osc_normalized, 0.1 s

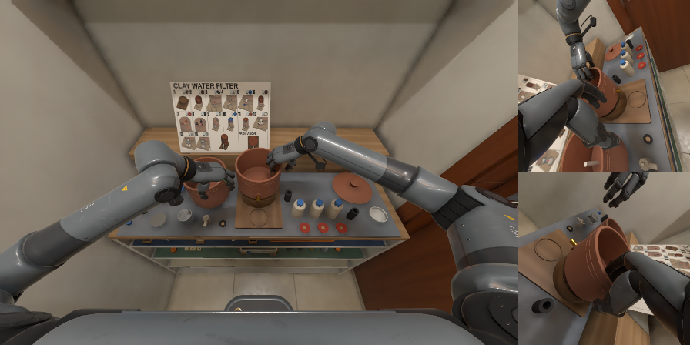R 587 -88 191, 26 0 -97, 0 100 0, 36, tips 17 20 123, 26 73 125, 6 74 124, -15 73 121. L 441 133 247, 8 4 -100, -51 86 0, 67, tips 17 -5 124, 27 -89 125, 6 -88 125, -13 -40 67. Base. Head 0 50. Camera 127 0 712, 64 0 -77, 0 -100 0

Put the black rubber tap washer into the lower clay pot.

[0.000, 0.000, 0.000, 0.000, 0.000, 0.000, 0.24, 0.000, 0.000, 0.000, 0.000, 0.000, 0.000, 0.000, 0.000, 0.000, 0.000, 0.000, 0.000, -0.025, 0.018, -0.108, -0.005, 0.017, 0.058, -0.26, 0.000, -0.010, 0.000, -0.001, 0.007, 0.000, 0.000, 0.007, 0.000, 0.000, 0.000, 0.000, 0.000, 0.000, 0.000, 0.000, 0.000]
